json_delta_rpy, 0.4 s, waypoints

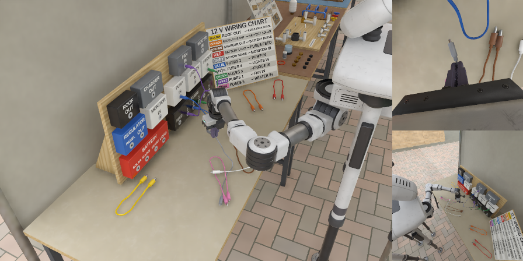R 685 59 78, 15 -10 -98, -56 -83 0, 3. Base. Camera 145 1166 1051, 39 -69 -61, -88 -46 -4

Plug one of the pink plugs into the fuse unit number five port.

{"arm": {"position": {"x": -15.7, "y": -29.2, "z": -16.9}, "rotation": {"roll": 0.2, "pitch": -0.1, "yaw": -5.9}, "grip": 0.00}}
